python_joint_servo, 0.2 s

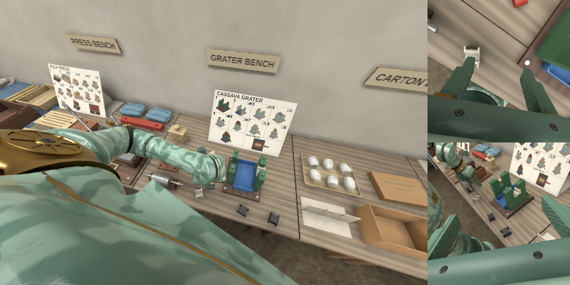R joints -23 64 30 115 -71 85 -94, 339 -312 1148, 21 91 -35, 97 -24 -5, 110. L joints 39 44 -79 131 74 -126 -17, 293 186 903, 21 16 -96, 62 -78 0, 62. Torso joints 423. Base. Camera 102 41 1454, 52 34 -79, 55 -84 0
right.servo_j([-0.400, 1.115, 0.515, 2.004, -1.241, 1.490, -1.635])
right.gripper.move(0.110)
left.servo_j([0.684, 0.761, -1.373, 2.294, 1.292, -2.199, -0.293])
left.gripper.move(0.062)
torso.move(0.423)
base.move(0.000, 0.000, 0.000)

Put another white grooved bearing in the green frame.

left.servo_j([0.578, 0.829, -1.404, 2.268, 1.096, -2.048, -0.323])
